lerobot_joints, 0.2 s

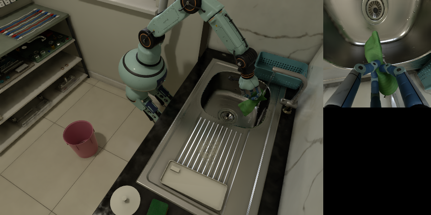R joints 10 27 90 18 35 -76, 593 -73 888, 34 9 -94, 55 79 27, 7, tips 0 1 146, -5 16 142, -17 2 141. Torso joints 182. Base. Camera 543 -958 1714, -31 56 -77, 88 47 -1
{"j1.pos": 10.3, "j2.pos": 26.6, "j3.pos": 90.3, "j4.pos": 18.0, "j5.pos": 34.7, "j6.pos": -76.4, "grip.pos": 5, "thumb_x.pos": 0.0, "thumb_y.pos": 1.0, "thumb_z.pos": 145.8, "index_x.pos": -5.2, "index_y.pos": 15.5, "index_z.pos": 142.3, "middle_x.pos": -17.3, "middle_y.pos": 2.0, "middle_z.pos": 141.3, "t1.pos": 182.5, "forward.pos": 0.0, "left.pos": 0.0, "turn_left.pos": 0.0}

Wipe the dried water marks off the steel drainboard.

{"j1.pos": 16.4, "j2.pos": 28.6, "j3.pos": 84.1, "j4.pos": 32.5, "j5.pos": 44.2, "j6.pos": -91.2, "grip.pos": 11, "thumb_x.pos": 0.0, "thumb_y.pos": 22.5, "thumb_z.pos": 129.8, "index_x.pos": -19.1, "index_y.pos": -10.6, "index_z.pos": 125.1, "middle_x.pos": 1.5, "middle_y.pos": -0.8, "middle_z.pos": 132.4, "t1.pos": 182.5, "forward.pos": 0.1, "left.pos": 0.1, "turn_left.pos": 0.0}
